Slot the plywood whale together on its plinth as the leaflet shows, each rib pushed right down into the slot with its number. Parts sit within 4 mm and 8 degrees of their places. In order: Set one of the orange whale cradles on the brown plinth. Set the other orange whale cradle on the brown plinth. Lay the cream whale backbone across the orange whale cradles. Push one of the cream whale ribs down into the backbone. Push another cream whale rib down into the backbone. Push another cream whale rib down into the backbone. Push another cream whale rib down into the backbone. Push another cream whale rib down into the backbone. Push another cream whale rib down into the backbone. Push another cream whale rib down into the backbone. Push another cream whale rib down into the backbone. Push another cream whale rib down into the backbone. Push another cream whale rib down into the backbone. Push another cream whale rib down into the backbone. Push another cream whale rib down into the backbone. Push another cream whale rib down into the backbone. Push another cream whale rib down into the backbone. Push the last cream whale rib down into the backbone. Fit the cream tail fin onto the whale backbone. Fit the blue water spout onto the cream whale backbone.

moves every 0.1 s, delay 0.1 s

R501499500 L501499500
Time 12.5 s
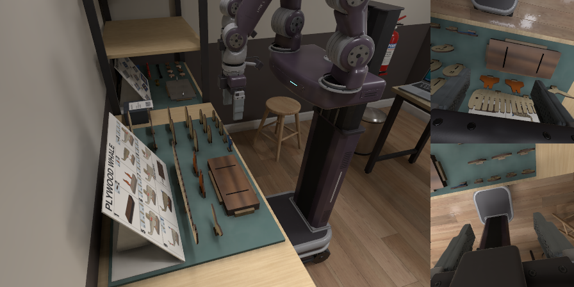C537 R512603510500600500472500596094e550490529 L512611442500600500528500404094e555499446

B505500500
B516500500
B528500501
R496501499 B532500501
B524500500
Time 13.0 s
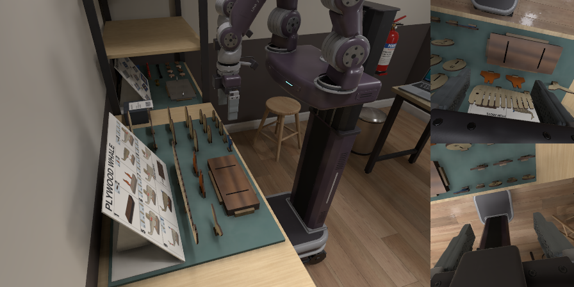C537 R506602508500600500472500596094e544490527 L506610440499600500528500404094e550499444

hold
hold
hold
hold
hold
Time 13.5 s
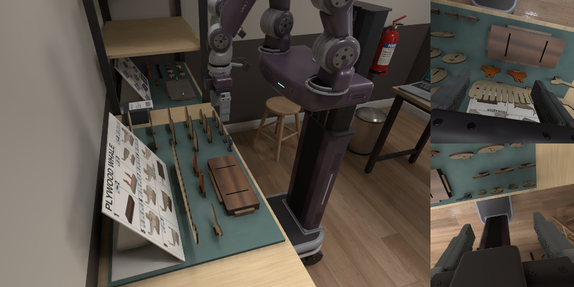C537 R502602507500600500472500596094e539489526 L503610439499600500528500404094e545498443

hold
hold
hold
hold
hold
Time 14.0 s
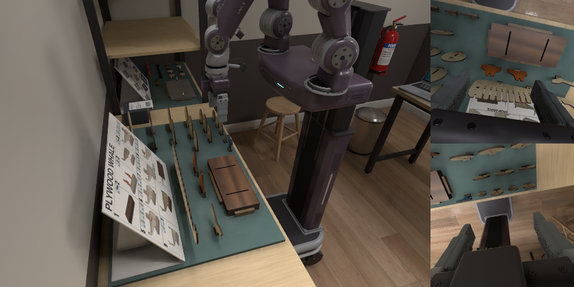C537 R500603507500600500472500596094e538490526 L500611439500600500528500404094e544499442

L500502498500504500500
L497505496500508500492
L495508493500512500500
L495509491500516500486
L496511490500519500500
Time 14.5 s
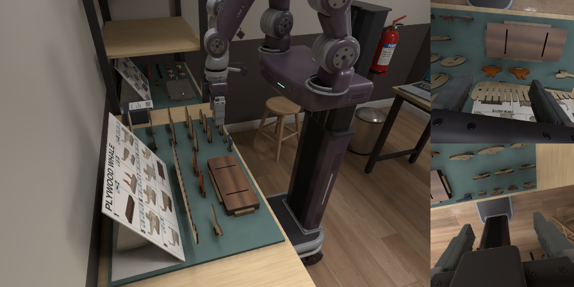C537 R500603507500600500472500596094e538490526 L499613437500600500514500401080e542500441

L496511490500520501494
L496512490500520501500
L495513490499520500494
L494513490499519500500
L494513490500520500494
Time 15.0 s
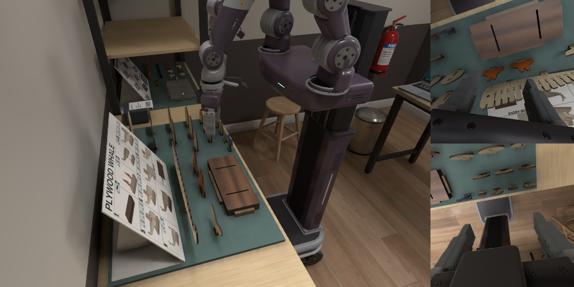C537 R501603507500600500472500596094e538490526 L496620431501600500477500403068e536505438

L495512490500520501500
L495511489500520501495
L495511490500520501500
L495511491499519500494
L495512490499519500500
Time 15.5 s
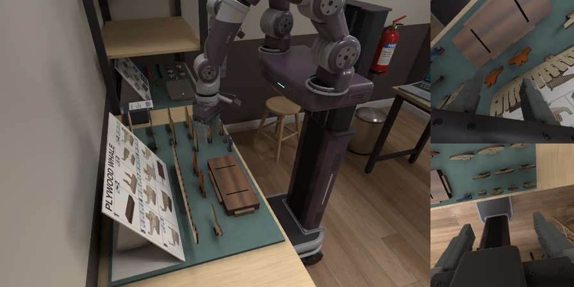C537 R501603507500600500472500596094e538490526 L493627426500600501443501418051e531511434

L494512490500520501494
L495512490500520501500
L495512489500520500494
L495512489500520500500
L495512490499519501495
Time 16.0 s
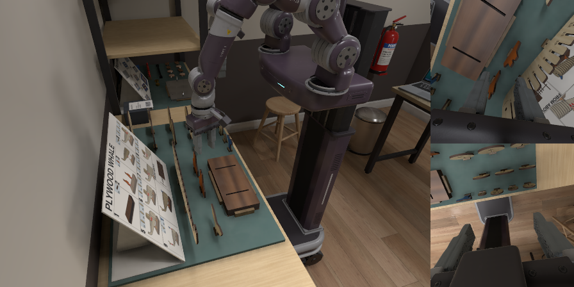C537 R501603507500600500472500596094e538490526 L489634420501600501417501444039e526518430

L496512492499518501500
L497512493500517501500
L497514494500513501500
L498517495500508500500
L499520497
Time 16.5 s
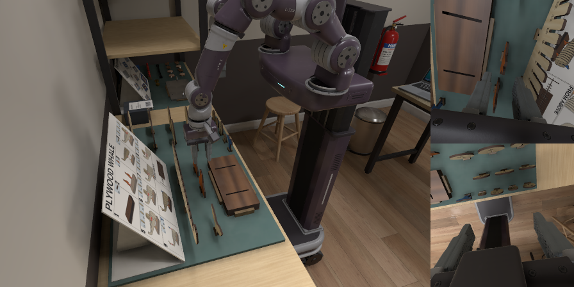C537 R501603507500600500472500596094e538490526 L487642416500600501404500471034e523524427

L500520498499501501503
L501513500499500501500
hold
L501499501500500500495
hold
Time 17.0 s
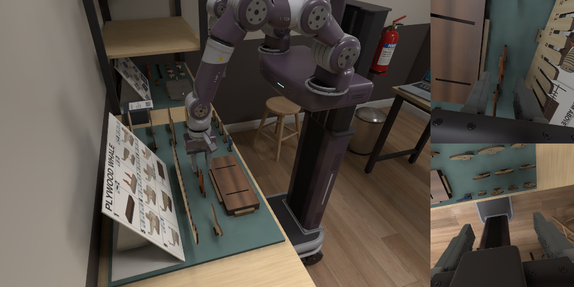C537 R501603507500600500472500596094e538490526 L487649415500600500404500472035e520531425

L501499500
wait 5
L501498501
hold
hold
hold
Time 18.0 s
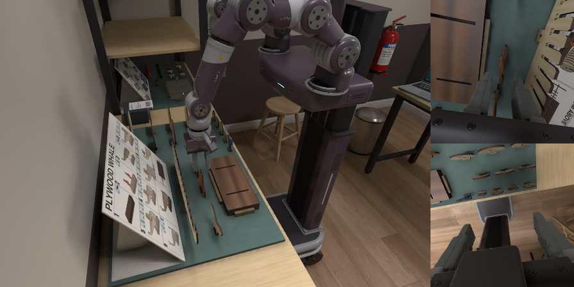C537 R501603507500600500472500596094e538490526 L487648415500600500404500473032e520531425

L501510500500500500494
L501520500500500500490
L501523500
L500519500
L501510500
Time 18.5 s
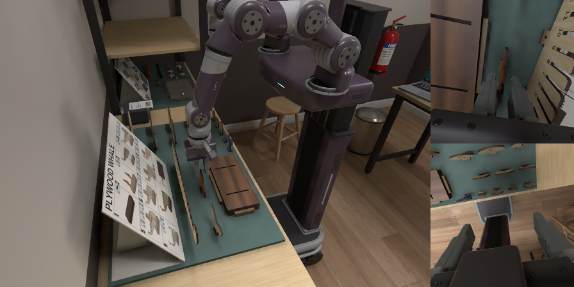C537 R501603507500600500472500596094e538490526 L487656415501600500404501473022e518536425

hold
hold
L501499501500500501478
hold
hold
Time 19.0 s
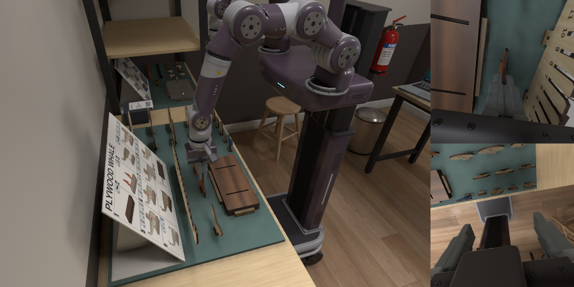C537 R501603507500600500472500596094e538490526 L487658415500600500404500473005e517539424

hold
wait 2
L501494500
L500489500
L500483501
L500479501
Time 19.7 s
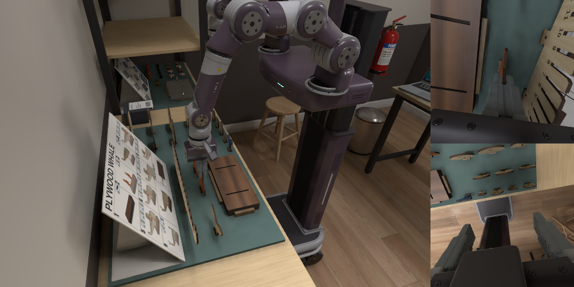C537 R501603507500600500472500596094e538490526 L487655415500600500404500473004e518537424

L501479501
L501483501
L501490501
hold
hold
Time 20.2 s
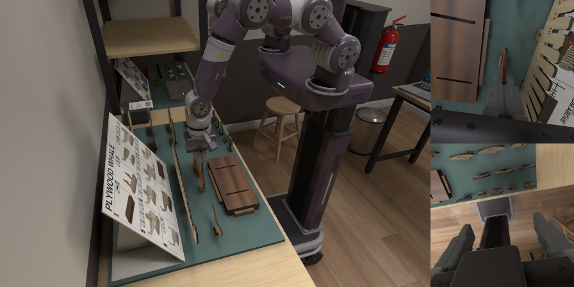C537 R501603507500600500472500596094e538490526 L487647415500600500404500473004e520530426

hold
L503498499500496500500
L505497498500492500500
L508495497500488500500
L511494496500485500500
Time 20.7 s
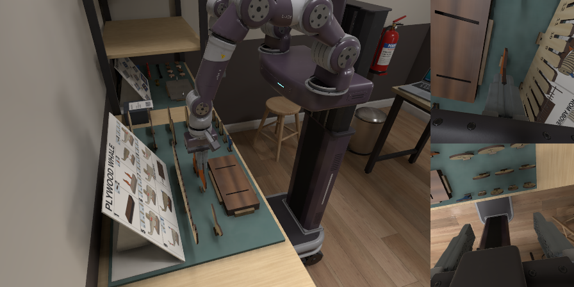C537 R501603507500600500472500596094e538490526 L488647414500600500406500465004e521529425

L513493496500483500500
L513494496500482500500
L513495496500481499500
L513497497500481499500
L512497497500482500500
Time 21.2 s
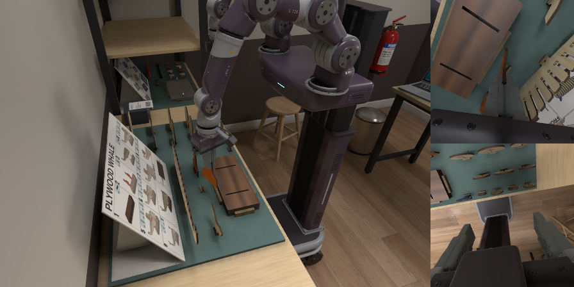C537 R501603507500600500472500596094e538490526 L494644412500600500423500436004e524525423

L513497496500482500500
L514497496500481500500
L514498497500481500500
L514499497500482499500
L513499496500482499500
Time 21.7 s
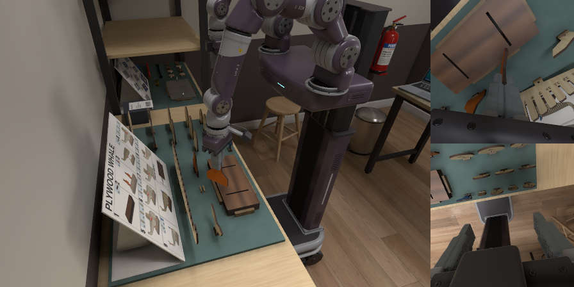C537 R501603507500600500472500596094e538490526 L501643410500600500449500414004e527523421

L513498496500481500500
L514498496500481500500
L514498497500481500500
L514498497499482500500
L514498497499482500500
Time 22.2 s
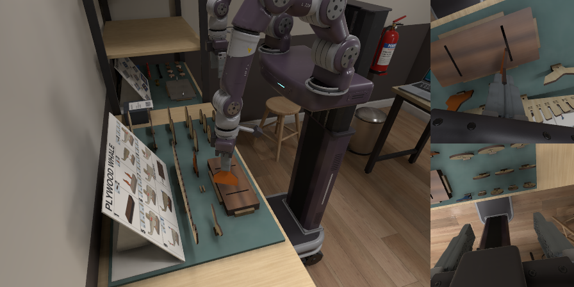C537 R501603507500600500472500596094e538490526 L508643408500600500482500402004e530521419

L514498496500481500500
L514499496500481499500
L514499496500482499500
L511500497500484500500
L508502499500486500500
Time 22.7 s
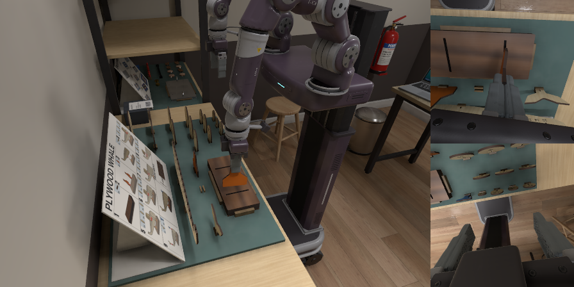C537 R501603507500600500472500596094e538490526 L515643405500600500516500401004e533519417

L507506500500490500500
L506509500
L503506500
hold
hold
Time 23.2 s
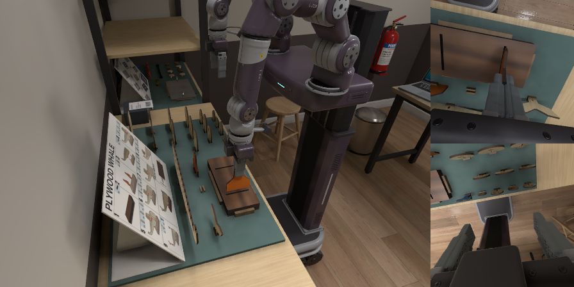C537 R501603507500600500472500596094e538490526 L517646405500600500528500404004e533522415

L501506500500499500500
L500512500
L500511500
L500507500
hold
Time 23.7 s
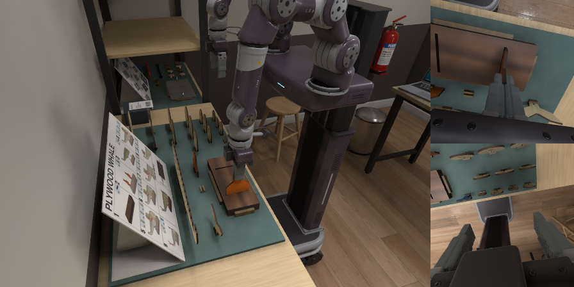C537 R501603507500600500472500596094e538490526 L517650405500600500528500404004e531525414

L501501500
L501501501
L500502502
L500503501
L501505500
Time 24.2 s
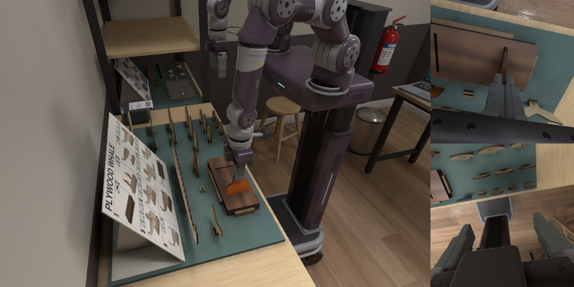C537 R501603507500600500472500596094e538490526 L517650405500600499529499404004e531526414

hold
L501505500500500500500
hold
hold
L501498500
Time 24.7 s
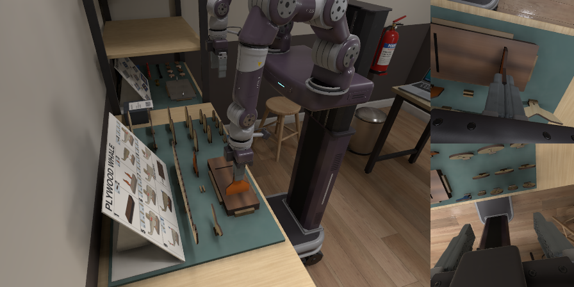C537 R501603507500600500472500596094e538490525 L517650405500600500528500404004e531526413

L501493500
L500492500
hold
hold
hold
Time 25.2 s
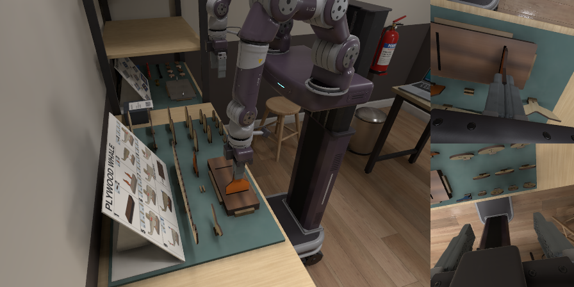C537 R501603507500600500472500596094e538490526 L516649405500600500528500404004e532524414

L501501501
L501503502
L501504502
L501504501
L502503500
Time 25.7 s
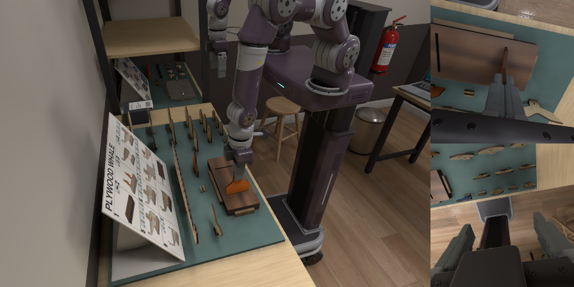C537 R501603507500600500472500596094e538490526 L517650405500600500528500404004e531525414

hold
L501501501
L500501502
L500502502
L501503501
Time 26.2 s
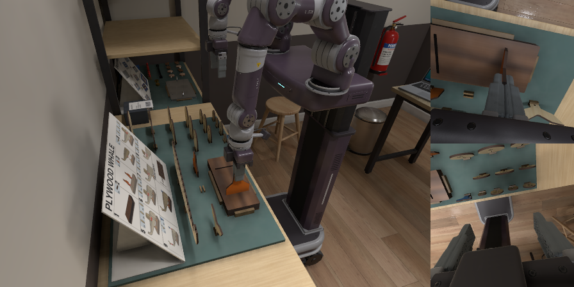C537 R501603507500600500472500596094e538490526 L517651405500600500528500404004e531526414

hold
hold
hold
L501505500
L501511500
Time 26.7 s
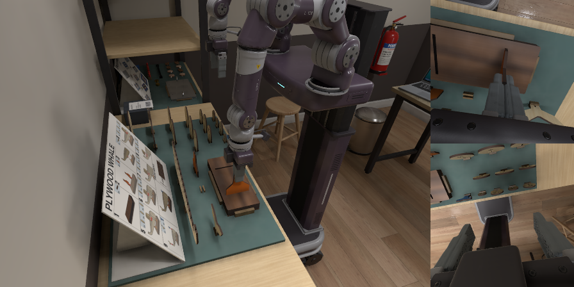C537 R501603507500600500472500596094e538490526 L517652405500600500528500404004e531527414

L501512501
L501509501
hold
hold
L501500501500500500514
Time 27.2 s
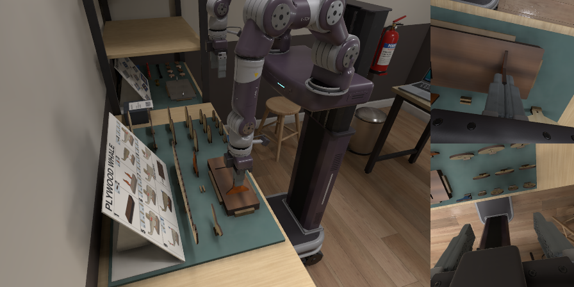C537 R501603507500600500472500596094e538490526 L517657405500600500528500404004e529531412

hold
hold
L500499500
L500498500
L501492500
L501486500
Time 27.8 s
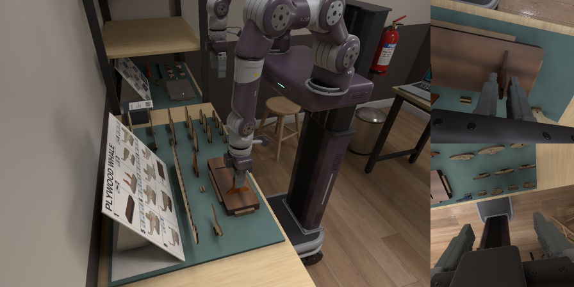C537 R501603507500600500472500596094e538490526 L517657405500600500528500404018e529531412

L501479501
L501475501500501500500
L500478501500505500500
L498484502500510500505
L494490506500515500500
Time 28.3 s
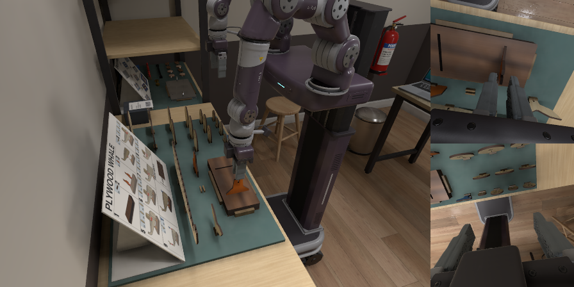C537 R501603507500600500472500596094e538490526 L517647405499600500525500403018e533522415

L489493510500518500500
L486495513500519499500
L485497515500518500500
L486499516500518500500
L485499517500519500500
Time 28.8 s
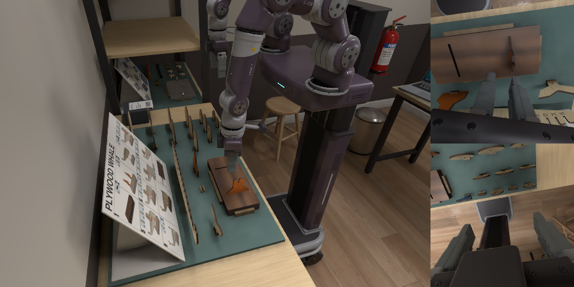C537 R501603507500600500472500596094e538490526 L511644410500600500494500400023e531520420

L484500517501519500500
L485501517501518500505
L484500516500518501500
L485499516500518501500
L484499516500518500500
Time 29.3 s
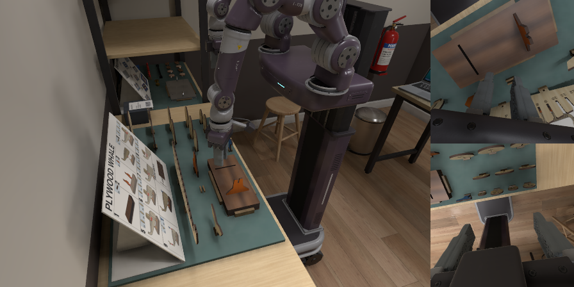C537 R501603507500600500472500596094e538490526 L502644419500600500461500408028e526522427

L484499516500519500500
L484499515501519500500
L484500515501518500500
L484499516500518501500
L485499516500519501504
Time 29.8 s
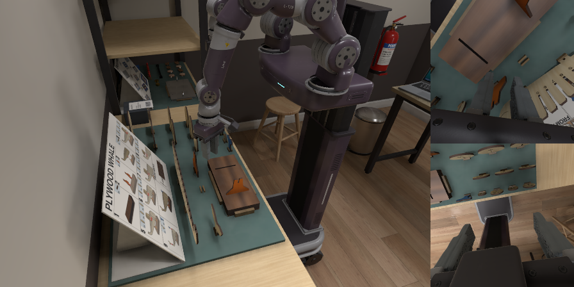C537 R501603507500600500472500596094e538490526 L493644427501600500432501427028e523524433

L486499515500518501500
L485500515500518500500
L485500516500518500500
L484500515501518501500
L487501512501516501500
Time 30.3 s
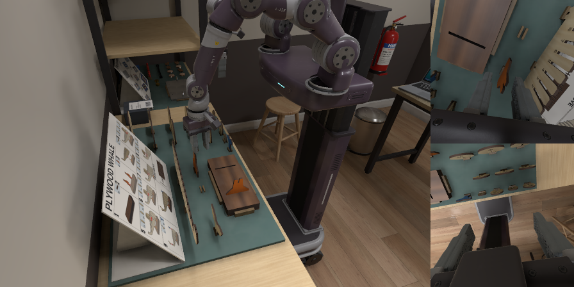C537 R501603507500600500472500596094e538490526 L484644435501600500411500454032e519527439

L491503509500513500500
L495509506500508500500
L497512504
L499509502
hold
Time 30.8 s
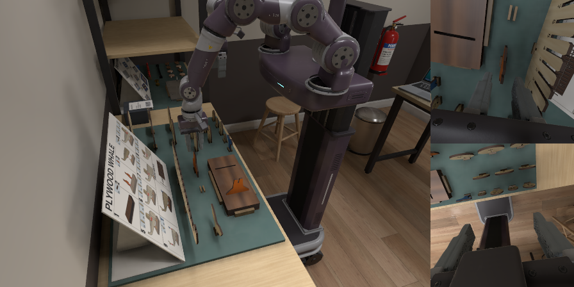C537 R501603507500600500472500596094e538490526 L479648440501600500404501473032e516532442

hold
hold
L501509500500500501493
L501520499500500501490
L502523499
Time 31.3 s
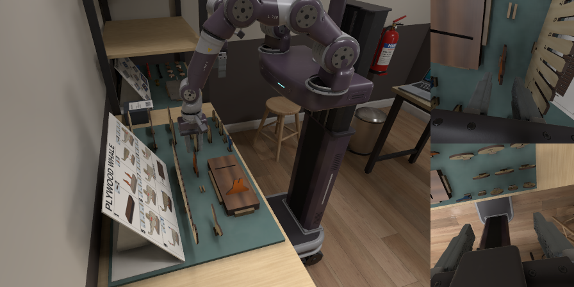C537 R501603507500600500472500596094e538490526 L479650440500600500404500472026e516534442

L501518499
L501510500
hold
hold
L501499500500500500478
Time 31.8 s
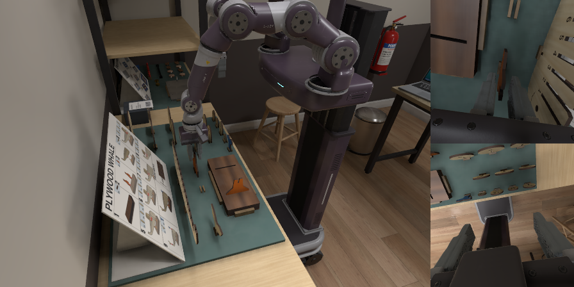C537 R501603507500600500472500596094e538490526 L479658440500600500404500472022e513540442

L501499500
hold
hold
hold
hold
L501494500
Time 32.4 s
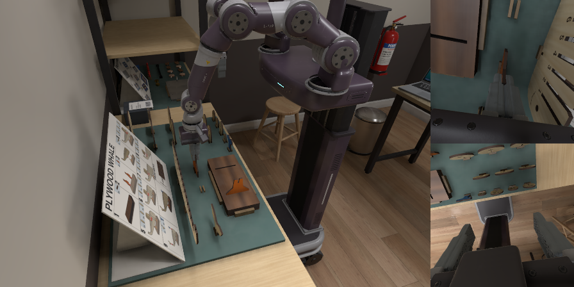C537 R501603507500600500472500596094e538490526 L479658440500600500404500472004e513540442

L501489500
L501483500
L500479500
L501479500
L501481500
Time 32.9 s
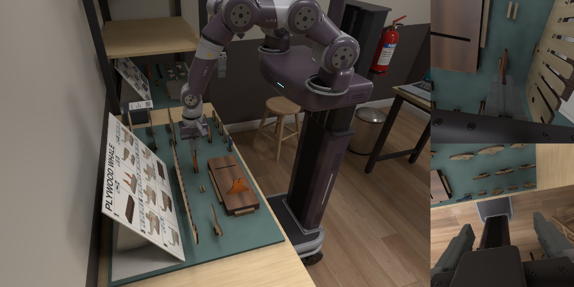C537 R501603507500600500472500596094e538490526 L479652440500600500404500472004e515535442

L501489500
L501496500
hold
hold
L503498500500496500500
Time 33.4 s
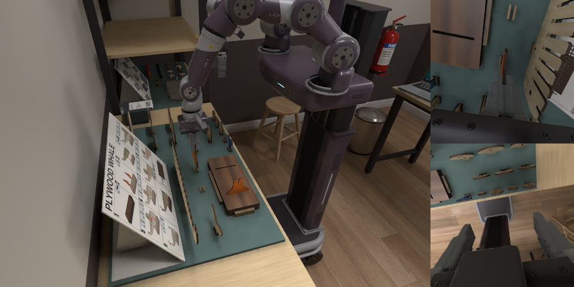C537 R501603507500600500472500596094e538490526 L479647440500600500404500472004e517531442

L505497500500493500500
L508496500500489500500
L511496499500485500500
L512495499500482500500
L512495499500481500500
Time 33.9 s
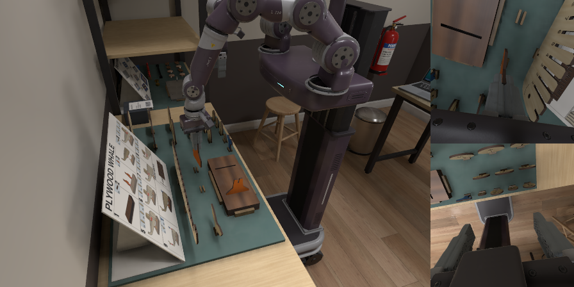C537 R501603507500600500472500596094e538490526 L482646439500600500409500457004e518529442

L513496499500481500500
L513497499500482500500
L513497500500482500500
L512497500500481500500
L513498499500481499500
